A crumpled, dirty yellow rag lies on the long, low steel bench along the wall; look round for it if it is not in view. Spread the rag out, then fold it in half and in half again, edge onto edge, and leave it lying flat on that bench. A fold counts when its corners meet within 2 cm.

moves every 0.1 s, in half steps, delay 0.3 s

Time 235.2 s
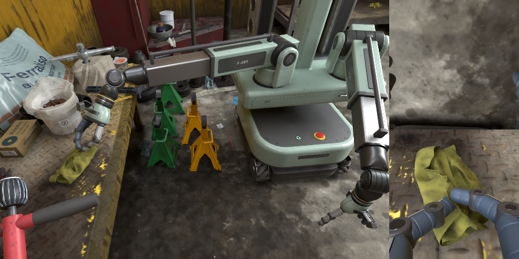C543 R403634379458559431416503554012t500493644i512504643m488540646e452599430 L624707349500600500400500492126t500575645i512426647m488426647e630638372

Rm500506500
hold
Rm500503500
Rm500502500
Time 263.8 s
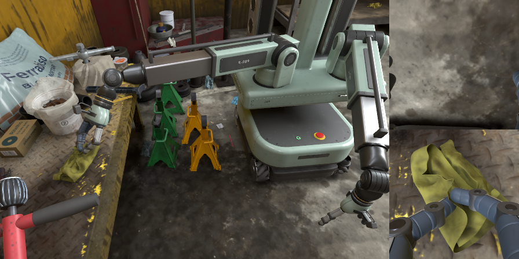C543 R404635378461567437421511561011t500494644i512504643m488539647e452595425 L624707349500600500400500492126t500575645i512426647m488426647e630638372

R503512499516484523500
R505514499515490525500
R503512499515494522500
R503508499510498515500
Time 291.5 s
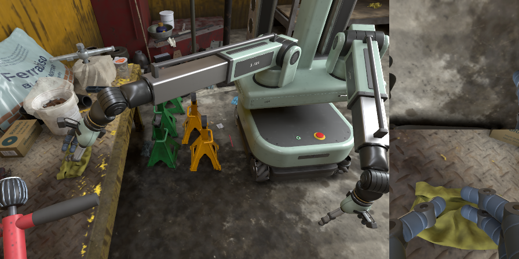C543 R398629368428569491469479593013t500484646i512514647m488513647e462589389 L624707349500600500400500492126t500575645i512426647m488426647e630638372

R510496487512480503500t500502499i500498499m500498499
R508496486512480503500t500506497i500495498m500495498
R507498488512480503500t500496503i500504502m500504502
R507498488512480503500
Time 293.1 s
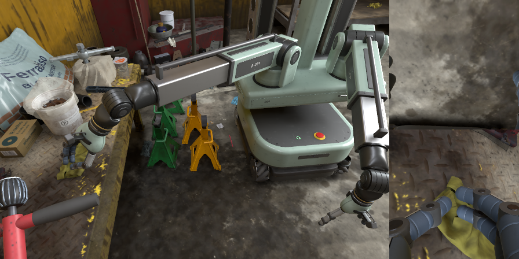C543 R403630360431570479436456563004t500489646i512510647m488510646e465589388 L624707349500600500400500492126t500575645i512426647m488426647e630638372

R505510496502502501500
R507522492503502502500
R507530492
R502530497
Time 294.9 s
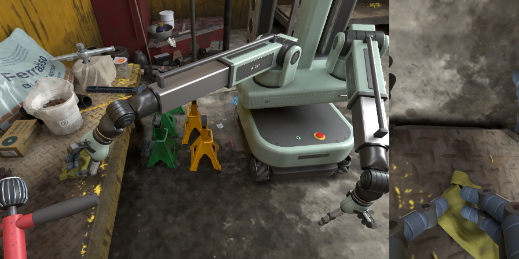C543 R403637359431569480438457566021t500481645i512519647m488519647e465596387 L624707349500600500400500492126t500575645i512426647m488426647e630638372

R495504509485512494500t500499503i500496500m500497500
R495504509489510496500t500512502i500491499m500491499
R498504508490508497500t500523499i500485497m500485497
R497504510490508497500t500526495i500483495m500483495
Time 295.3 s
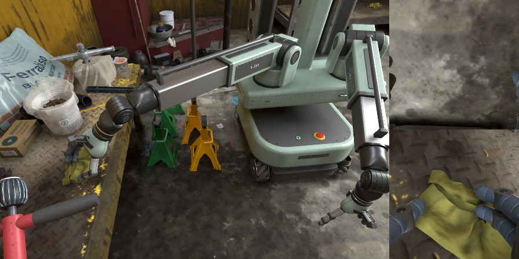C543 R403637361432570477443469576055t500459642i512531647m488532646e464595390 L624707349500600500400500492126t500575645i512426647m488426647e630638372

R497500510492508498500t500516497i500488497m500488497
R495496509492506498500t500506500i500494500m500494500
R496496507492506498500t500498503i500499502m500499502
R498496508494504499500t500496503
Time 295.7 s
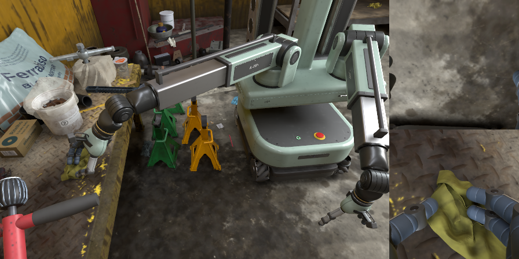C543 R402638362433570476446476581023t500478642i512518644m488519644e464596392 L624707349500600500400500492126t500575645i512426647m488426647e630638372

R498496508494504499500
R498496508494504499500t500498501i500500501m500500501
Rt500498501i500501501m500501501
Rt500498501
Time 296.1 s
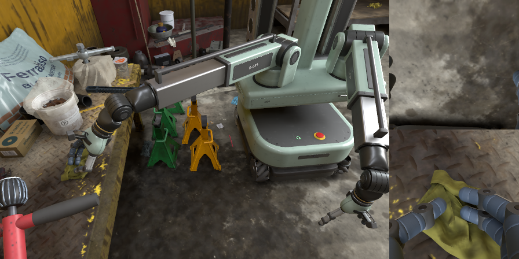C543 R402638363433570475449481583014t500482643i512513645m488514644e463596393 L624707349500600500400500492126t500575645i512426647m488426647e630638372

Ri500501501m500501501
hold
Rt500499501
hold
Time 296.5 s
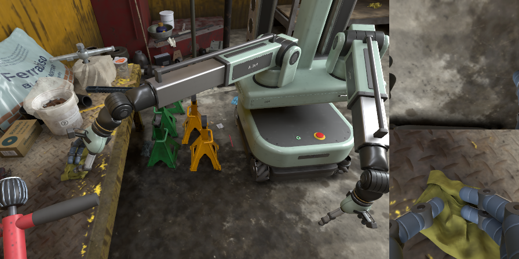C543 R401637364433569474450483585018t500480645i512515646m488515646e463596394 L624707349500600500400500492126t500575645i512426647m488426647e630638372

R500492500t500497501i500503501m500503501
R500484500t500486501i500516502m500516502
R502470501t500475500i500528501m500528501
R502458501t500474499i500531499m500528500
R501456503500502500500t500482499m500522498
R500464507498508499500m500512499
R501474510498514499500
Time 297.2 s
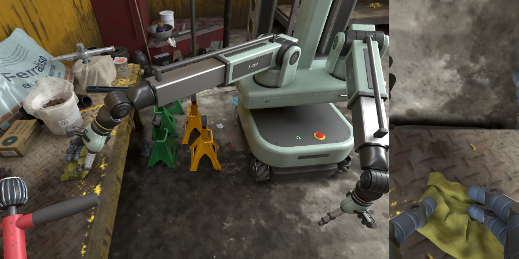C543 R401636364433570474450483585043t500467646i512527648m488528648e463594394 L624707349500600500400500492126t500575645i512426647m488426647e630638372

R500480512496516500500i500502500
R502484513496516500500
R501484514496516500500
R501482514496518500500
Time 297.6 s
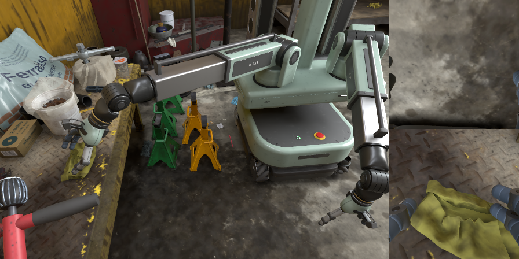C543 R401630365432570476453484587082t500450645i512549646m488549647e463589394 L624707349500600500400500492126t500575645i512426647m488426647e630638372

R499482513497518498500
R501482514497518498500
R501482514497516498500
R501484514496516500500
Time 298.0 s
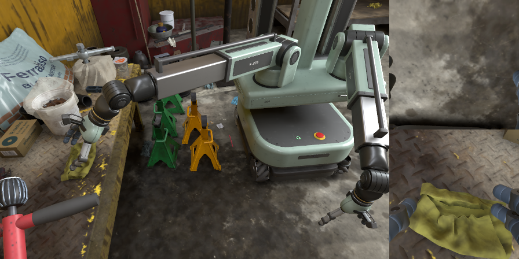C543 R401627368430569481461486591083t500449645i512550647m488549647e464588394 L624707349500600500400500492126t500575645i512426647m488426647e630638372

R501484514496516500500
R500486512497514501500
hold
hold
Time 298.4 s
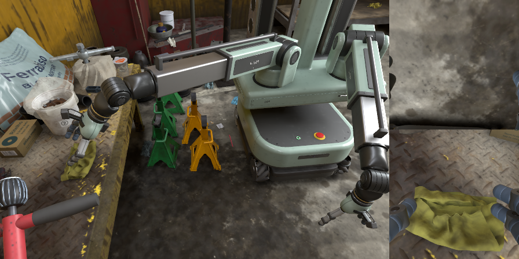C543 R401625370430570486470489595083t500449645i512550647m488549647e464585393 L624707349500600500400500492126t500575645i512426647m488426647e630638372

R502496501500502500500
hold
hold
R500500496500486500500t500507500i500494500m500495500
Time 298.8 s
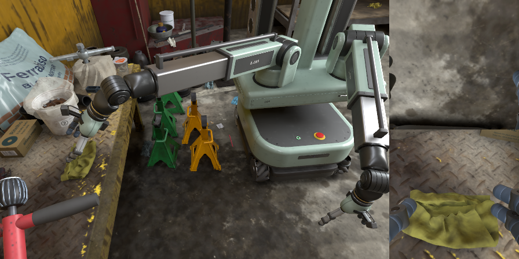C543 R401623372429569490476490597083t500449645i512550647m488549647e465584393 L624707349500600500400500492126t500575645i512426647m488426647e630638372

R501504491501470503500t500513500i500488500m500489500
R500508488501460503500i500488500m500489500
R501508487500456504500i500488500m500488500
R501506487500456504500t500511500i500488500m500488500
R500506488500456504500t500511500i500488500m500488500
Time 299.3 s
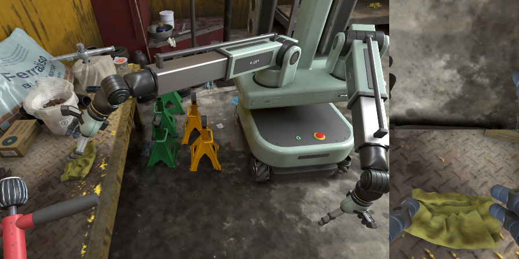C543 R401624371430569485470490595073t500455645i512545647m488545647e464584394 L624707349500600500400500492126t500575645i512426647m488426647e630638372

R500504488500456504500t500503500i500498500m500498500
R501506487500454504500t500511497i500491498m500490498
R498504487500454504500t500504499i500497499m500496499
R498506487500454504500t500513497i500490498m500489498
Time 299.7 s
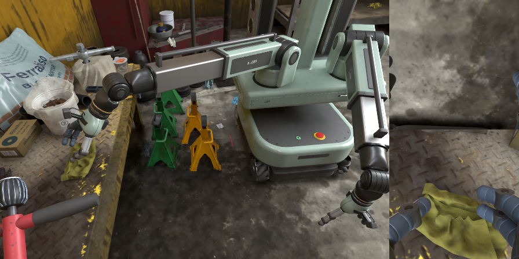C543 R401626368434568468448489584046t500468646i512531647m488531647e462587401 L624707349500600500400500492126t500575645i512426647m488426647e630638372

R498506487500456504500t500501500i500499500m500498500
R499506486500456504500t500509498i500493499m500493498
R499506486500454504500t500494502i500503501m500504501
R498506487498454503500
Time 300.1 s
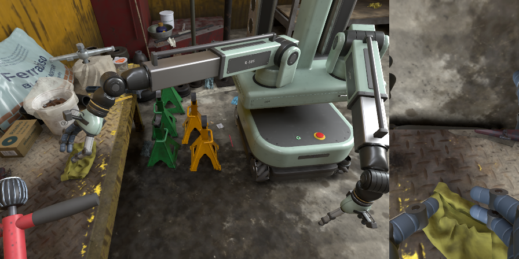C543 R401627366443567452428487568032t500476644i512525645m488524646e458589407 L624707349500600500400500492126t500575645i512426647m488426647e630638372

R499506486498454503500
R498508487498458503500t500497501
R501520491500470504500
R500532496
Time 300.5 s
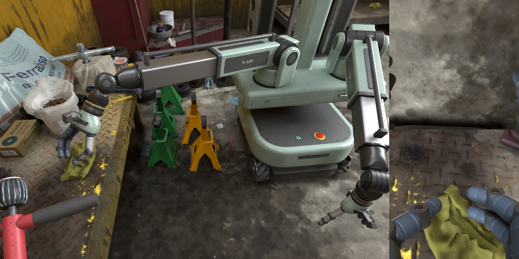C543 R401629363456565439413485547030t500476645i512523646m488523646e451591411 L624707349500600500400500492126t500575645i512426647m488426647e630638372

R501538498
R500536500500498500500
R500526500
R502518501
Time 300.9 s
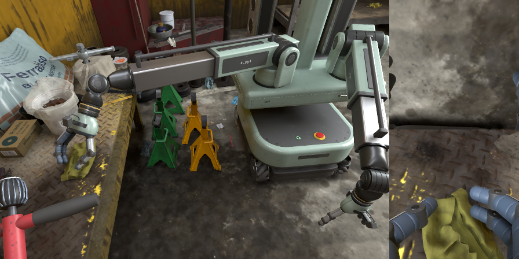C543 R401632361467564431406483530035t500473645i512525646m488525646e444594414 L624707349500600500400500492126t500575645i512426647m488426647e630638372

R503510499
hold
hold
R497500501501514503500
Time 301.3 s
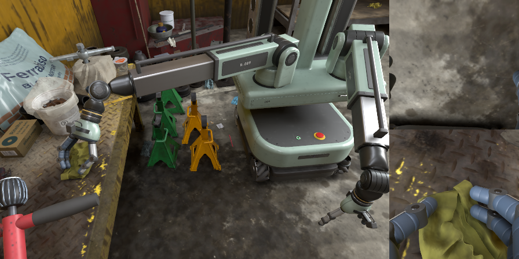C543 R401637361467564431406483529035t500473645i512525646m488526646e444598414 L624707349500600500400500492126t500575645i512426647m488426647e630638372

R493500500501528505500
R491500499501538505500
R488498500501542505500
R488498500500544504500t500499500
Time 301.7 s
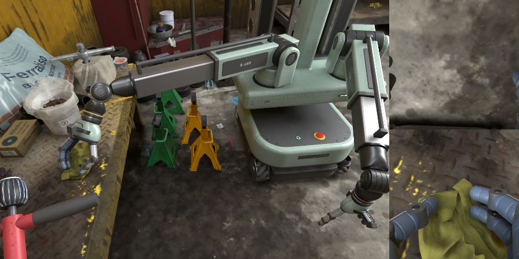C543 R401638361464564432407483533034t500474645i512525646m488526646e445599413 L624707349500600500400500492126t500575645i512426647m488426647e630638372

R487498502500544504500
R490498501498544503500
R490498501498544503500
R489498503498544503500
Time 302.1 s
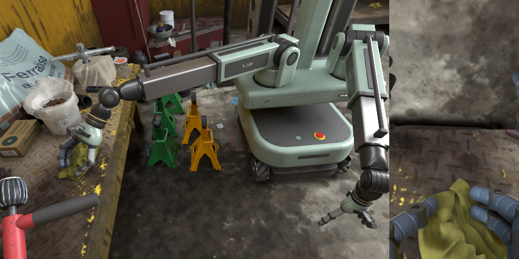C543 R398638362448563443418481554035t500473645i512525646m488526646e451599409 L624707349500600500400500492126t500575645i512426647m488426647e630638372

R491498504501544503500t500499501
R490498506501544503500
R491498507501544503500
R490498508500546504500
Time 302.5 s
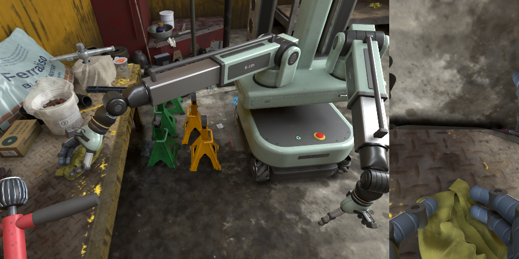C543 R396638363435562457434481572035t500473645i512525646m488526646e457600403 L624707349500600500400500492126t500575645i512426647m488426647e630638372

R490500508500546504500
R490500508500546504500
R492500509500544504500
R491498511501544503500
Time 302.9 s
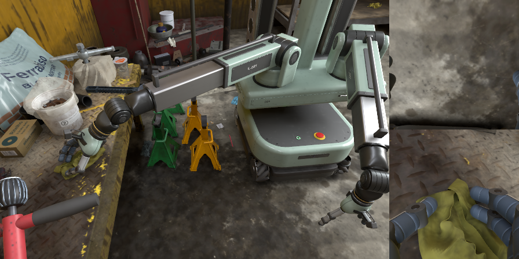C543 R394638364425561474454480587035t500473646i512525646m488526646e460601395 L624707349500600500400500492126t500575645i512426647m488426647e630638372

R491498511501542503500
R493498508501532503500
hold
hold
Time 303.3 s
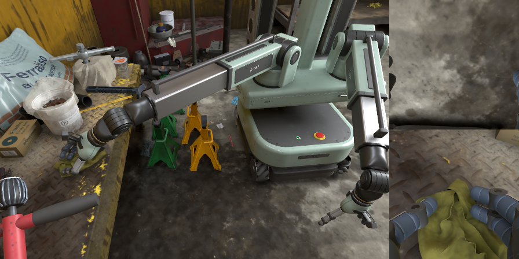C543 R393638366420560493477480595035t500473646i512525646m488526646e462601387 L624707349500600500400500492126t500575645i512426647m488426647e630638372

hold
Rt500500499
hold
R502494501
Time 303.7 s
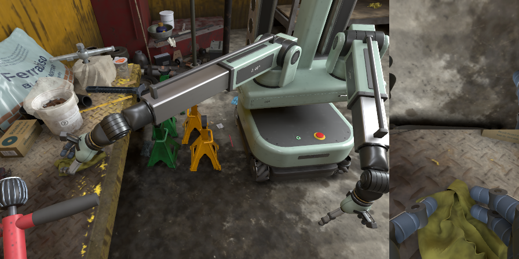C543 R392638367419559502488480597036t500473646i512525646m488526646e461602382 L624707349500600500400500492126t500575645i512426647m488426647e630638372

R502484501
R500468500
R500450500
R506448506501486498500
R520462514503460495500
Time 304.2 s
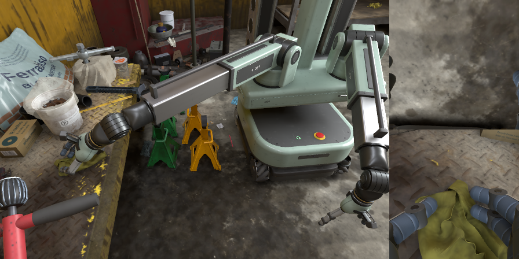C543 R392637367419559502488480597035t500473645i512525646m488526646e461601382 L624707349500600500400500492126t500575645i512426647m488426647e630638372

R531476523504436493500
R538482527504422493500
R538484529504418493500
R537486528504416493500
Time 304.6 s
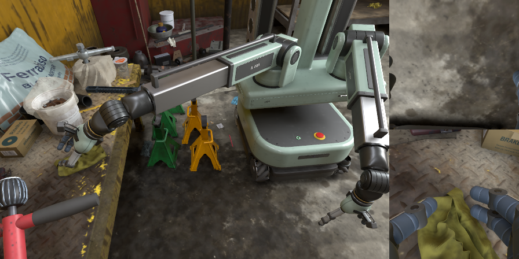C543 R394630368421561493475479595036t500473645i512525646m488526646e462595385 L624707349500600500400500492126t500575645i512426647m488426647e630638372

R535484527502416492500
R536484526502416492500
R537484524503414490500
R537484524503414490500
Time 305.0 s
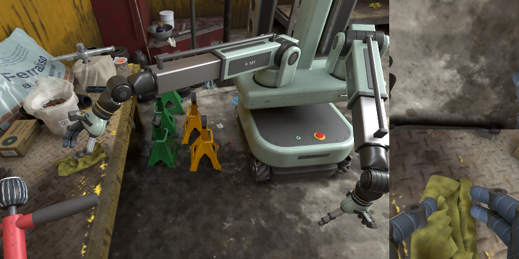C543 R400629372435565461435479573036t500473645i512525646m488526646e462591406 L624707349500600500400500492126t500575645i512426647m488426647e630638372

R530486520501428494500
R519488511500454496500
hold
hold
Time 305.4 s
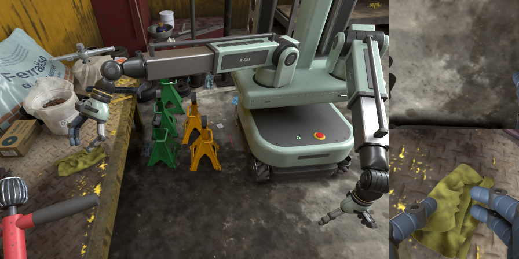C543 R407627376463569438408481534036t500473645i512525646m488526646e454588422 L624707349500600500400500492126t500575645i512426647m488426647e630638372

hold
hold
R499508513498486499500
R497520526499474497500
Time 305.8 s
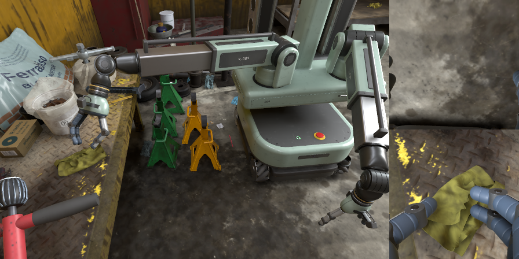C543 R409626377473569433404483521036t500473645i512525646m488526646e449586426 L624707349500600500400500492126t500575645i512426647m488426647e630638372

R493528535499466497500
R493530535499464497500
R495534525499474497500
R497536512
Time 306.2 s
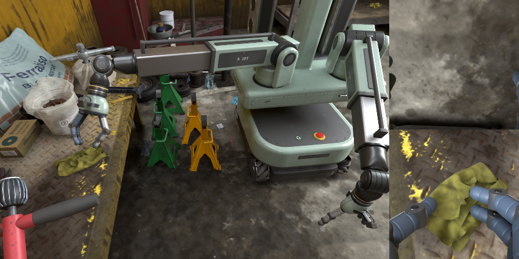C543 R408628379480569431402483512036t500473645i512525646m488526646e446588428 L624707349500600500400500492126t500575645i512426647m488426647e630638372

R501532503
R502528501
R502520501
R502514501
